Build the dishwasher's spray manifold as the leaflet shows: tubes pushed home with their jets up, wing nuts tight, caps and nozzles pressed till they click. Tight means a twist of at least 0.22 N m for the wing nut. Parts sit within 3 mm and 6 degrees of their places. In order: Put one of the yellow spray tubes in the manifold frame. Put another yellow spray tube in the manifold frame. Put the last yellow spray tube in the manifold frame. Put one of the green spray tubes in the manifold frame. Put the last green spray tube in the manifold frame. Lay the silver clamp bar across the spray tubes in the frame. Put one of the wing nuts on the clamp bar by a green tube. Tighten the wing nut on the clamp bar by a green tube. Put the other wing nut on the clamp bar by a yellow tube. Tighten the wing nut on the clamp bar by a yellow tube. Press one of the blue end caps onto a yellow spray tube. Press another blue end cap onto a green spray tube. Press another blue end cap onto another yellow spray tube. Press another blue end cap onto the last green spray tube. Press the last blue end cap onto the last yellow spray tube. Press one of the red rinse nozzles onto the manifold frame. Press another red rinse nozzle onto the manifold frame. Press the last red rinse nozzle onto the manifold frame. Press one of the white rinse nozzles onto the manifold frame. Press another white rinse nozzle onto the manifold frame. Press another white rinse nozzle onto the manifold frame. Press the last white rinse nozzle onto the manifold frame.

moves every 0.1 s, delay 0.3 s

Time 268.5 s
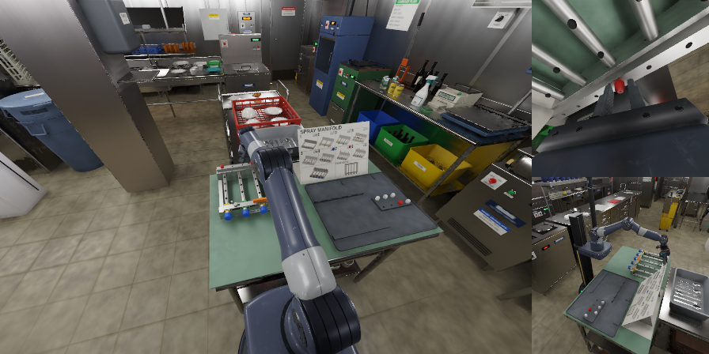C544 R478661440502594534400500508028e504584343

R503482498
R510479495500502500500
R519482490500504500500
R532489483500507500500
R543498478499509500500
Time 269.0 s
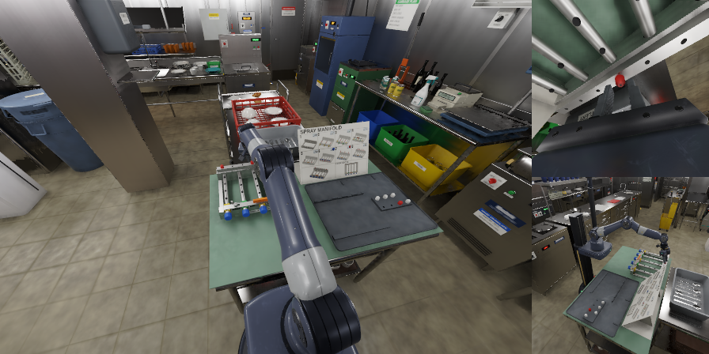C544 R478657440502594534400500508028e504582342

R554502474499511499500
R559504471499512499500
R561504469499513499500
R561504469499513499500
R559503471499512499500
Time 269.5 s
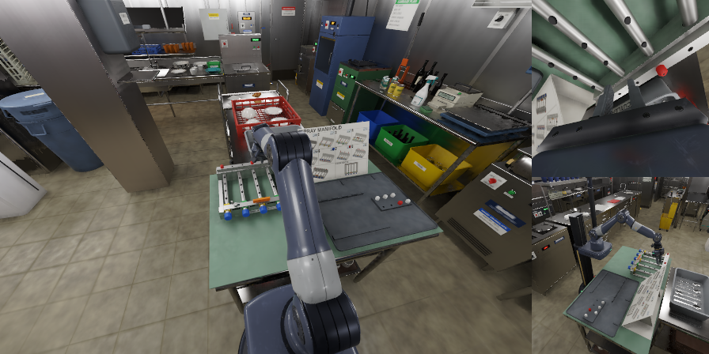C544 R500653429508594533403500523028e512567335

R560503472499513500500
R562503473499513499500
R561504475499512499500
R562504476500513499500
R563504478501513498500
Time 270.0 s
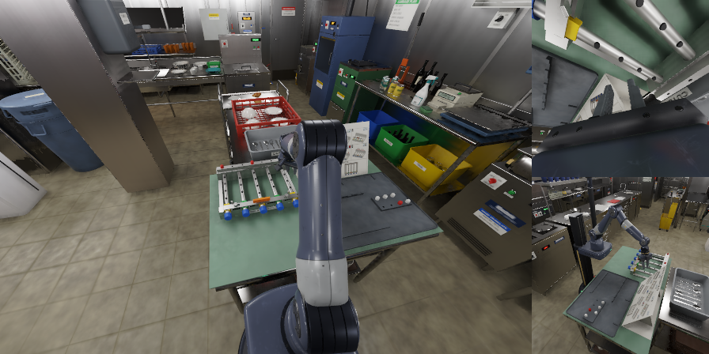C544 R533656414516594529411501546028e526556327

R563503480501512498500
R564503482501512498500
R565504484501512498500
R564504487501512498500
R565504488502512497500
